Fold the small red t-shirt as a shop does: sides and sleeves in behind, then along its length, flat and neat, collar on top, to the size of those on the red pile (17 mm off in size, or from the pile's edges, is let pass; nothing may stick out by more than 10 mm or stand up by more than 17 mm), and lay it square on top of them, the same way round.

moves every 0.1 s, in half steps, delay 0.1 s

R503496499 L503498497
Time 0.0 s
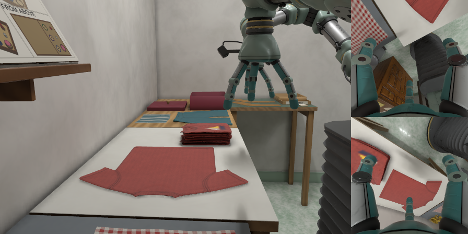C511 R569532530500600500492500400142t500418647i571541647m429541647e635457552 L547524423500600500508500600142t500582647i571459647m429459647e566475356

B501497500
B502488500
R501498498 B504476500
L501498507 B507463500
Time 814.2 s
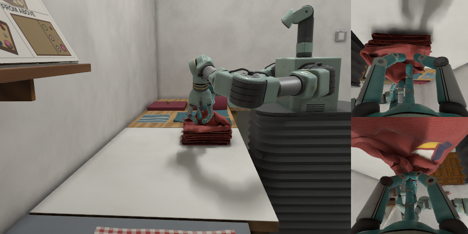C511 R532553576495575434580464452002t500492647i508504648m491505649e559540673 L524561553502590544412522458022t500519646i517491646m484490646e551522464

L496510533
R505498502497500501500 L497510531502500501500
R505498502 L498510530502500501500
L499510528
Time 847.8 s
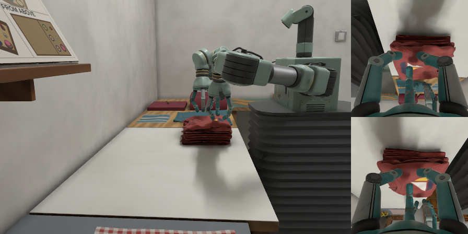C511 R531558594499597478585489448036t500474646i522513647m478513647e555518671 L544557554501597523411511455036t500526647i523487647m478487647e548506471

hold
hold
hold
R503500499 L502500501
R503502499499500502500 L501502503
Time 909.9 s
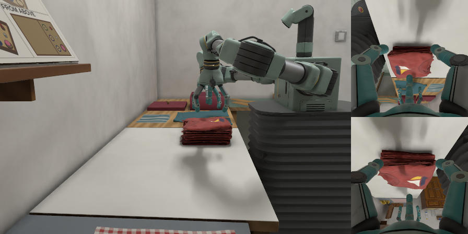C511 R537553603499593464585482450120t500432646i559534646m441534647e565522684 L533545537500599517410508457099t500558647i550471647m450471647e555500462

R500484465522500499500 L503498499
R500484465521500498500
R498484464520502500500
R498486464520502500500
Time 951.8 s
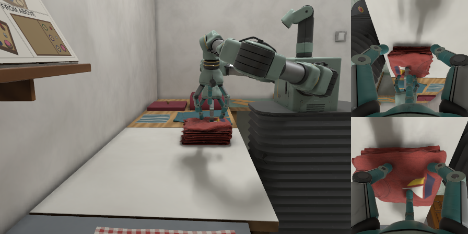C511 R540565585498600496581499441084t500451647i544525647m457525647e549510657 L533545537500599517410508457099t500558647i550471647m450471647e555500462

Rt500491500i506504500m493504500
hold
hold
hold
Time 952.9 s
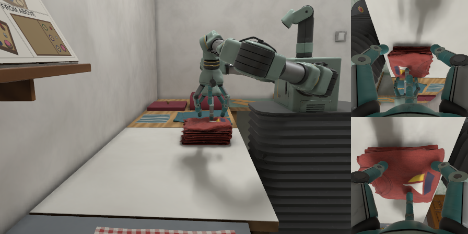C511 R539561585499600497581499442111t500436647i555532647m445532647e549506656 L533545537500599517410508456099t500558647i550471647m450471647e555500462

R493452510503496499500t500491499
R494454513t500494500
R493456516t500496500
R492456518502498501500t500500499
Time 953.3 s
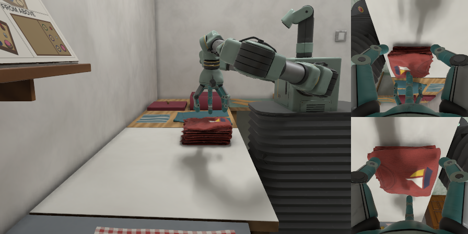C511 R538554586500600498582499443135t500423647i565538647m435537647e551500656 L533545537500599517410508457099t500558647i550471647m450471647e555500462

R491458520t500502500
R490460522503496499500
R489464524
R489466524
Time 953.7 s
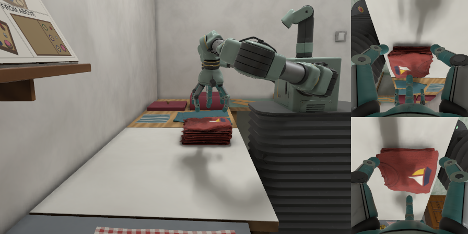C511 R536548589500600499583500444134t500425647i565538647m435537647e552497657 L533545537500599517410508456099t500558647i550471647m450471647e555500462

R488468523
R489472519502498501500
R492474518
R493478516
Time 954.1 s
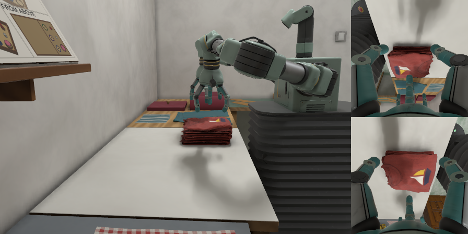C511 R534543592500600499584499445134t500425647i565538647m435537647e554493659 L533545537500599517410508456099t500558647i550471647m450471647e555500462

hold
hold
hold
hold
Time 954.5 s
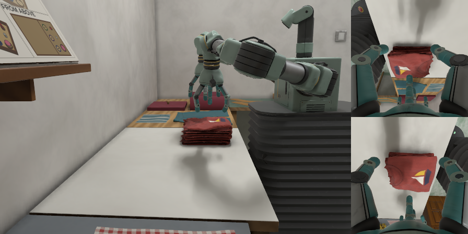C511 R533541594500600500584500446134t500425647i565538647m435537647e555493660 L533545537500599517410508456099t500558647i550471647m450471647e555500462

R501498498500502500500t500504500i497498500m503498500 L501500498504498500500t500504500i504498500m496498500
R501500498501504498500t500505500i496497500m504498500 L500504496509498500500t500512500i511494500m489494500
R501502494501506498500 L498508490513498499500
R501504492500508496500t500503500i497498500m503498500 L497512488515500500500
R500506491500510496500 L497516488518500499500t500503500
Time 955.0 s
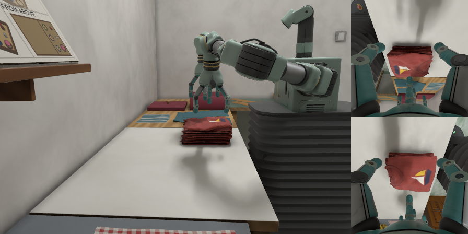C511 R533542594501600500583500444125t500429647i561535647m439535647e554492660 L533546537500598520411510456118t500568647i558467647m442467647e556502460

R500506491500512496500t500502500 L498518486521500498500
R500508489500514496500t500503501i492496501m507496501 L497520488523498497500
R501508487500514496500t500501500i499500500m501500500 L498522486525498498500
R499510487500514496500t500504501i492496501m507496501 L497526488527498499500
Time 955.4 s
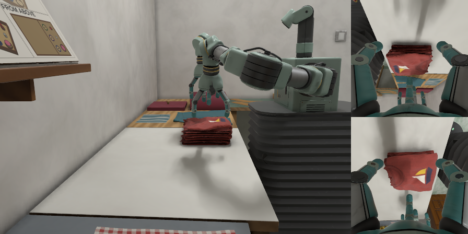C511 R533543592504600500579497439116t500433647i556533647m443532647e553492658 L532549535502595532411516457124t500571647i560465647m439465647e560511453

R499512487501516494500t500499499i503502499m497502499e487514481 L496528489529500500500
R498514484501516494500 L497530492529500500500
R498516484501516494500 L496532494529498500500
R498518484501516494500 L497532497529498498500
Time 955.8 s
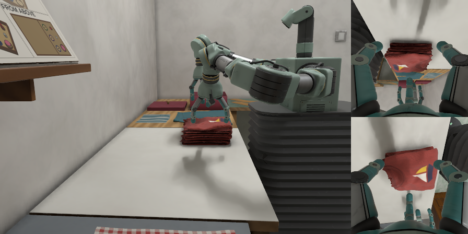C511 R532545590507600500574495433118t500432647i557533647m442533647e552494655 L531553533502589545411522460124t500571647i560465647m439465647e565519447

R498518484501518494500 L499534497529498498500
R499518482501518494500 L498534499529500498500
R499518482501518494500 L498534499529500500500
R499520482502518495500 L497532501527500499500
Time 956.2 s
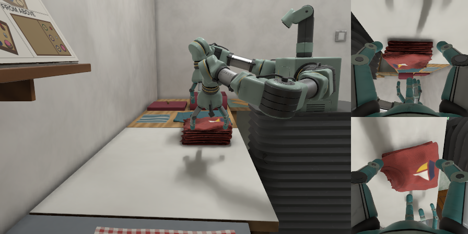C511 R532548587510600500568493427120t500432647i558534646m441534647e551495653 L531558533503582557412529463124t500571647i560465647m439465647e569526444

R499522482502518495500 L497532501524498500500
R499524482502518495500 L499530502522498499500
R497524481502516495500 L499528502520498500500
R499524482501516494500 L501524503518500499500
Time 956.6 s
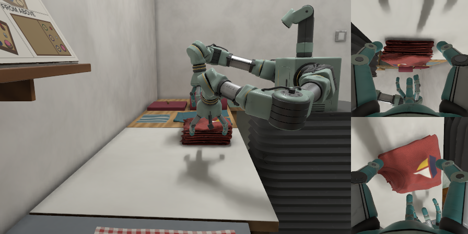C511 R531551584513599500560492421120t500432647i558534646m441534647e549496650 L530563533503574568412534467124t500571647i560465647m439465647e574533441

R499522482501514494500 L501520503513500499500
R499522482500514496500 L501512503509500500500
R500520485502512496500
R499520487502512496500
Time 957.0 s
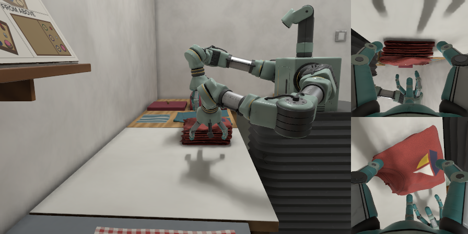C511 R531556581517599500553491416120t500432647i558534646m441534647e547498646 L530567534503567574412537470124t500571647i560465647m439465647e576537440

R501518487502510496500
R500516489502510496500
R500514489501508498500
R501508494501506498500
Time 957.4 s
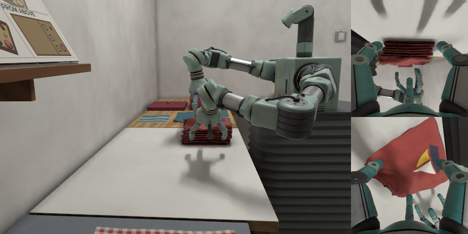C511 R531559579518598500548491413120t500432647i558534646m441534647e547500644 L530567534503567574412537470124t500571647i560465647m439465647e577537440

hold
hold
hold
hold
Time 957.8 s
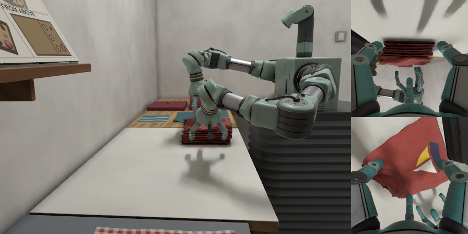C511 R531560578519598500546491412120t500432647i558534646m441534647e546500643 L530567534503567574412537470124t500571647i560465647m439465647e577537440

hold
R504500502
R504502502
R503506503
R501508503497502501500
R501510503
R502512501
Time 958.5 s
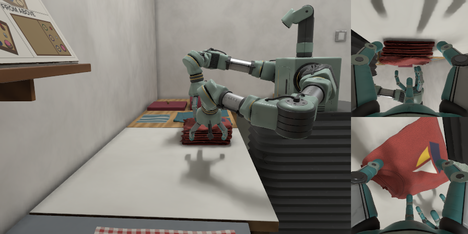C511 R531561578519598499546490412120t500432647i558534646m441534647e546502644 L530567534503567574412537470124t500571647i560465647m439465647e577537440

R504514502500500500500
R504514502
R504514502
R501514503
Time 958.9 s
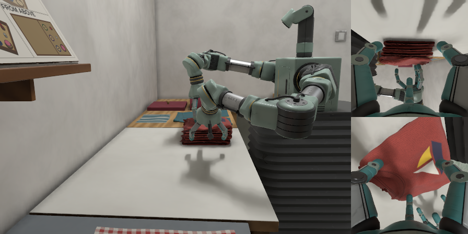C511 R531563578519598499545490411120t500432647i558534646m441534647e546503644 L530567534503567574412537470124t500571647i560465647m439465647e577537440

R501514503
R501512503
R504512502
R504510502
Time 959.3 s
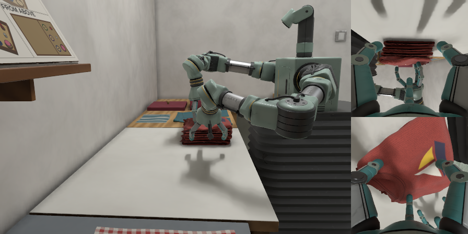C511 R531566578519598499545490411120t500432647i558534646m441534647e546505644 L530567534503567574412537470124t500571647i560465647m439465647e577537440

hold
hold
hold
R502500501
hold
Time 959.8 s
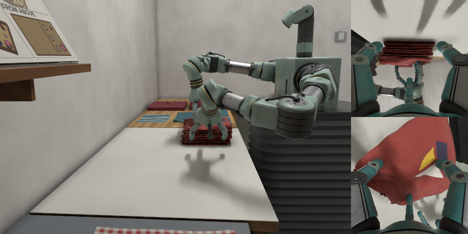C511 R531567578519598499545490411120t500432646i558534646m441534647e545506644 L530567534503567574412537470124t500571647i560465647m439465647e577537440

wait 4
R501500503
hold
R499502502
hold
R499500502
R497500501t500501500m499500500
R497500503500498500500
R497500503
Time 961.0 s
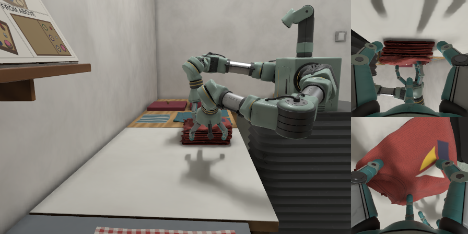C511 R530567578519598499545490411119t500432646i558534646m442534647e545506644 L530567534503567574412537470124t500571647i560465647m439465647e577537440

R497500503
Rm498499500
R497500501t500499500
hold
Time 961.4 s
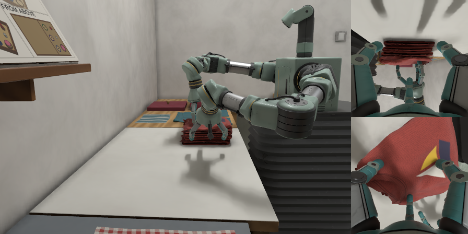C511 R529567578519598499546490412119t500433646i558534646m442535647e545506643 L530567534503567574412537470124t500571647i560465647m439465647e577537440

R499500502t500499501
Rm498499500
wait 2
Rm498498500
R499500502t500499499
R498500504m498498500
R497500503
R497500503500502500500
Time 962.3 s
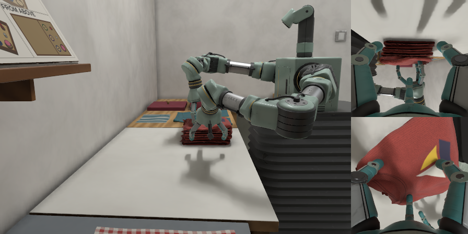C511 R529567578519598499546490412120t500432647i558534646m441534647e545506643 L530567534503567574412537470124t500571647i560465647m439465647e577537440

R497500503
R497500503
hold
R497500503
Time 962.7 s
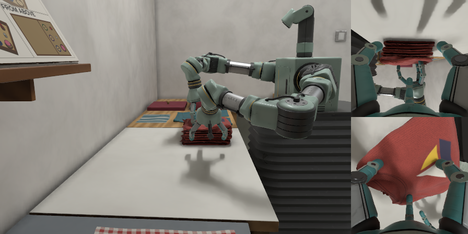C511 R528567578519598499545490411120t500432646i558534646m441534647e545506643 L530567534503567574412537470124t500571647i560465647m439465647e577537440

hold
hold
R501500503
hold
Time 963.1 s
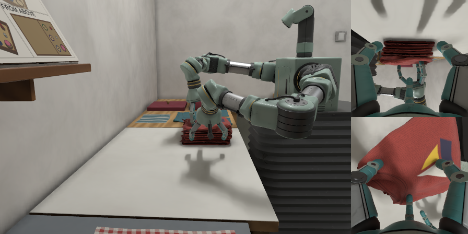C511 R528567578519598499545490411120t500432646i558534646m441534647e545506643 L530567534503567574412537470124t500571647i560465647m439465647e577537440

hold
R501492503
R501482503
R501472503
R501466503
R502464501500498500500m501501500
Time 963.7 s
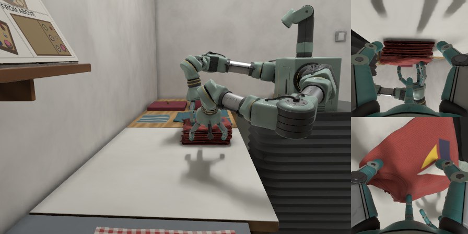C511 R528565578519598499545491411120t500432646i558534646m440533647e545504643 L530567534503567574412537470124t500571647i560465647m439465647e577537440

R504464502500496500500
R504474502
hold
R502492501499498502500
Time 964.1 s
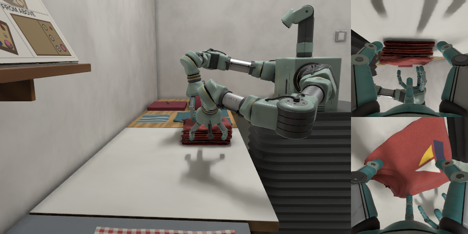C511 R528560578519598500547491412120t500432646i558534646m441534647e546501643 L530567534503567574412537470124t500571647i560465647m439465647e577537440

hold
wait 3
R503498503
R503492503500498500500t500493500i507504500m494504500
R505480504499492502500
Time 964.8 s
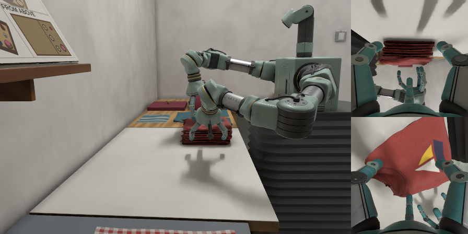C511 R528560578518598499547491412121t500431646i559534646m441534647e546501643 L530567534503567574412537470124t500571647i560465647m439465647e577537440

R504470506499486506500
R506462507499482508500
R506460511499480508500
R507458514499478508500
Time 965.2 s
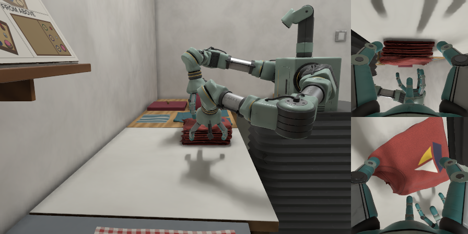C511 R528556578516599500553492416135t500424646i565538646m435538647e547498644 L530567534503567574412537470124t500571647i560465647m439465647e577537440

R508458517499478508500
R509458519499478508500
R510460522499478508500
R512464527499478508500
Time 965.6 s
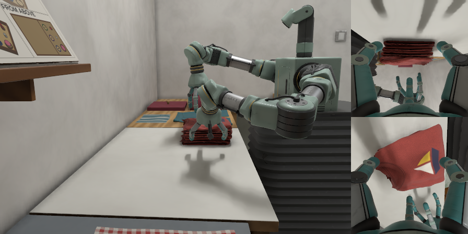C511 R529551580512599501562493422135t500424646i565538646m434538647e548495645 L530567534503567574412537470124t500571647i560465647m439465647e577537440

R511466529497478507500
R513470530497478507500
R512472532499478508500
R512476532499480508500
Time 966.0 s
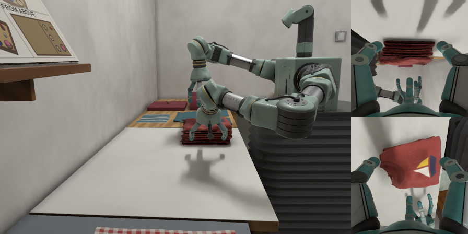C511 R530546584508600501571495430135t500424646i565538646m434538647e550493650 L530567534503567574412537470124t500571647i560465647m439465647e577537440

R512478532499482506500
R512482532499482506500
R512486532499484506500
R511488529499484506500
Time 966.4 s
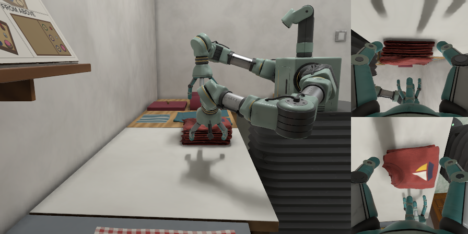C511 R531543589503600501579498438135t500424646i565538646m434538647e553492656 L530567534503567574412537470124t500571647i560465647m439465647e577537440

R510490526498486504500
R509492524498488504500
R509494519499492502500
hold
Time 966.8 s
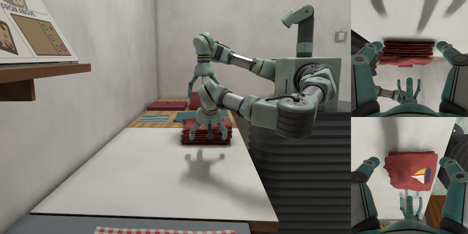C511 R533541593501600500583499444135t500424646i565538646m434538647e554492660 L530567534503567574412537470124t500571647i560465647m439465647e577537440

hold
R503498503
L502498501
hold
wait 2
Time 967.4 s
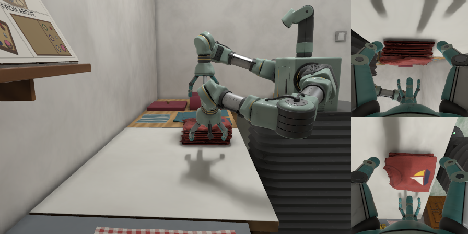C511 R533541594501600500584500445135t500424646i565538646m434538647e555493660 L530567534503567574412537470124t500571647i560465647m439465647e577537440

hold
R503498503
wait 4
R503496508 L503492503497500501500
R505496513497498501500 L503486503493500501500
R509496519 L503480503490500502500
R512496523 L505476504487500501500
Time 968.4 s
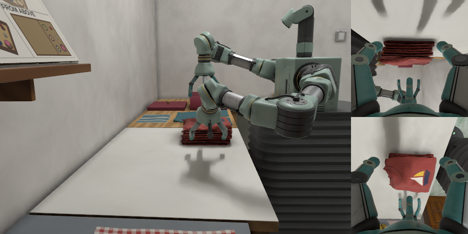C511 R533541596500600500584500446135t500424646i565538646m434538647e555493662 L530566534503569573412536469124t500571647i560465647m439465647e576536440

R513494525496500500500 L504472506484500502500
R513494530496500500500 L506470507482502501500
R514494533493500501500 L505468509482502501500
R517494536e516518538 L504466511480502500500
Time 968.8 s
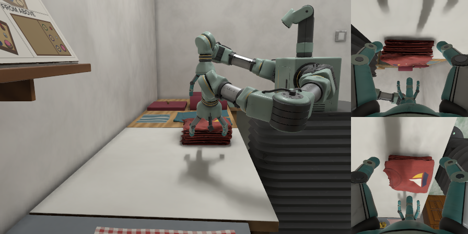C511 R535541599500600498584499446135t500424646i565538646m434538647e557493665 L530563534503574567412533467124t500571647i560465647m439465647e574533441

R517494536493500501500 L505466513478500501500
R517492536 L504464515475500502500
R517494536494500499500 L504466515475500502500
R517492536496500500500 L505466518475500502500
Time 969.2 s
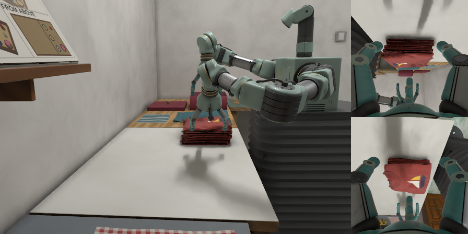C511 R537540605500600494584497446135t500424646i565538646m434538647e561496673 L531558536502582557412528463124t500571647i560465647m439465647e567526445

R517494536496500500500 L505468518475500502500
R516494533496500500500 L506468520472502503500
R515494531496500500500 L505468522472502503500
R514494528496500500500 L506470525471502502500
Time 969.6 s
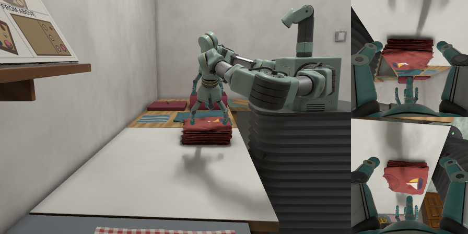C511 R539539610499600492584496446135t500424646i565538646m434538647e564497678 L531553538502589545411522460124t500571647i560465647m439465647e561518451

R511494525496500500500 L507472529473500501500
R509494519 L507472534473500501500
R508496512 L507474538473500501500
L506474540473502501500
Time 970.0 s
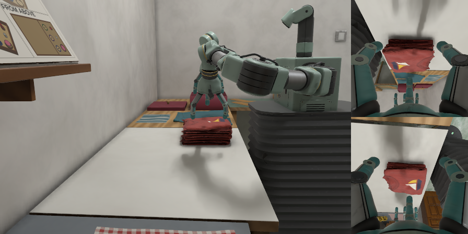C511 R540539613499599490584495446135t500424646i565538646m434538647e567498681 L532550542501594534411517457124t500571647i560465647m439465647e556512457

L507476543473502501500
L509478543475502502500
L508480545477500503500
L508482545478500501500
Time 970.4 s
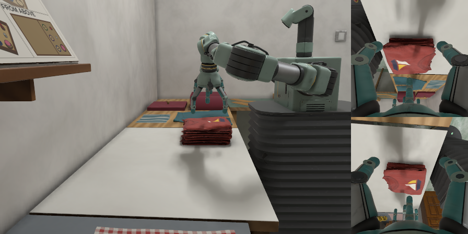C511 R541539613500599490584495446135t500424646i565538646m434538647e567498682 L532547548501598520411510456124t500571647i560465647m439465647e550502468

L507484543479500502500
L508486541479500502500
L507488538481500503500
L506490536484502502500
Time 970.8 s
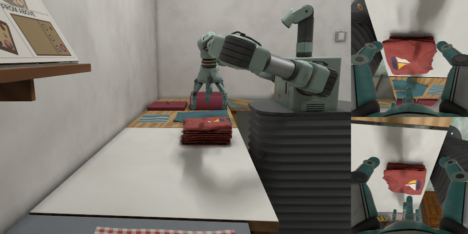C511 R541539613500599490584495446135t500424646i565538646m434538647e567498682 L533545554500600509411504456124t500571647i560465647m439465647e547494479

L505492533487502501500
L505492528488502501500
L504494519
L504496511496500500500
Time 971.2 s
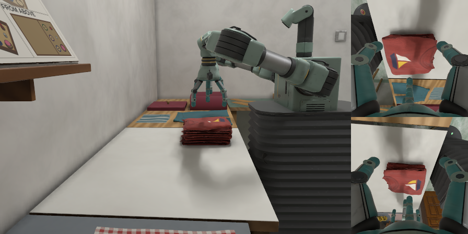C511 R541539613500599490584495446135t500424646i565538646m434538647e567498682 L534544559500600502410501456124t500571647i560465647m439465647e545489488

hold
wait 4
L502498496
R502496496
hold
